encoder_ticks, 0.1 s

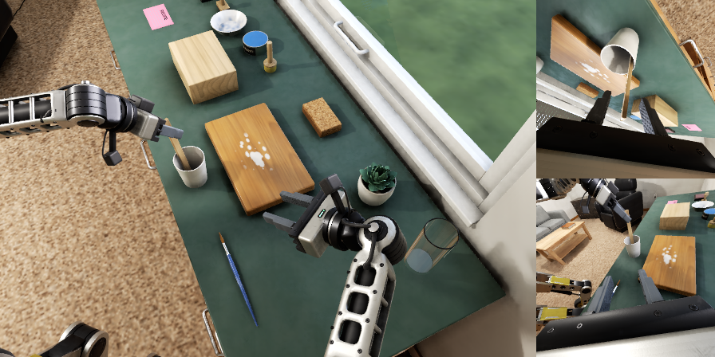R joints 50 71 -44 76 -41 79 -79, 480 -340 191, 23 87 -44, 97 -26 0, 44. L joints 85 12 -81 78 59 -69 56, 595 -39 168, 54 -25 -80, 26 96 -12, 50. Torso joints 323. Camera 154 -461 829, 50 21 -84, 35 -94 -3
2616,2852,1552,2910,1576,2951,1144,44,3019,2182,1123,2934,2723,1259,2680,50,323

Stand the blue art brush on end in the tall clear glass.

2616,2852,1552,2910,1576,2951,1144,44,3038,2216,1140,3000,2738,1219,2701,50,323
